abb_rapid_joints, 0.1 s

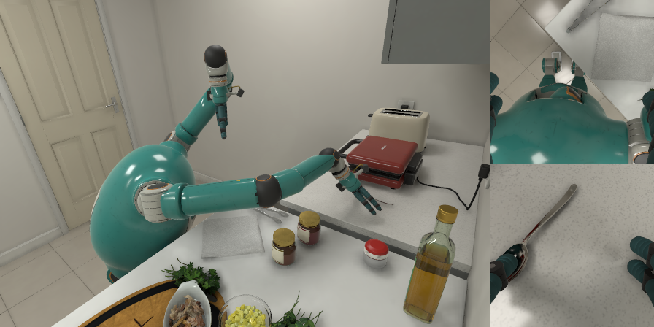R joints 119 42 -81 55 -114 66 -44, 802 -157 25, 62 -12 -77, -4 -99 12, 103, tips 0 -60 145, 12 60 147, -12 60 147. L joints 160 37 -61 81 -46 115 7, 302 -38 322, 0 0 -100, 0 -100 0, 126, tips 0 75 145, 12 -74 147, -12 -74 147. Torso joints 374. Camera 304 -970 614, 6 90 -43, 99 -10 -7
T_ROB_R: MoveAbsJ [118.7,42.2,-80.7,55.2,-113.9,65.7,-44.3], vmax, fine, tool0;
T_ROB_R: g_MoveTo 102.8;
T_ROB_R: Set_thumb [0.0,-60.1,145.5];
T_ROB_R: Set_index [11.5,59.9,146.6];
T_ROB_R: Set_middle [-11.5,59.9,146.6];
T_ROB_L: MoveAbsJ [159.6,36.9,-61.3,80.6,-46.3,115.1,6.7], vmax, fine, tool0;
T_ROB_L: g_MoveTo 126.1;
T_ROB_L: Set_thumb [0.0,75.1,145.4];
T_ROB_L: Set_index [11.5,-74.1,146.5];
T_ROB_L: Set_middle [-11.5,-74.1,146.5];
Set_torso [374.3];

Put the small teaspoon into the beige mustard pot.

T_ROB_R: MoveAbsJ [119.4,43.9,-80.3,60.1,-111.7,70.7,-42.7], vmax, fine, tool0;
T_ROB_R: g_MoveTo 104.0;
T_ROB_R: Set_thumb [0.0,-61.1,145.4];
T_ROB_R: Set_index [11.5,59.8,146.5];
T_ROB_R: Set_middle [-11.5,59.8,146.5];
